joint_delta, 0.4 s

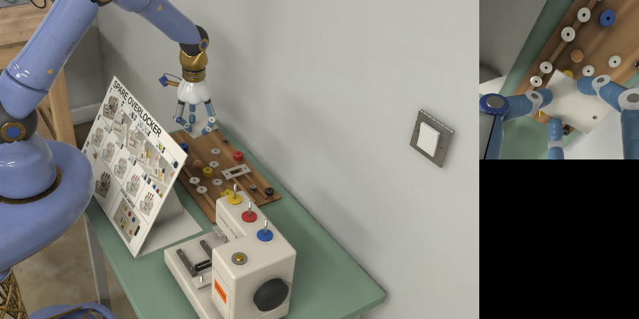R joints 19 33 16 104 -12 45 11, 517 -53 183, 0 0 -100, 99 -13 0, 39, tips 0 -16 144, 31 12 147, -31 12 147. Torso joints 572. Base. Camera -289 -1026 1037, 57 56 -61, 72 -69 4

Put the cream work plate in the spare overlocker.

R597392494557544552420485t500500500i488498497m513498497
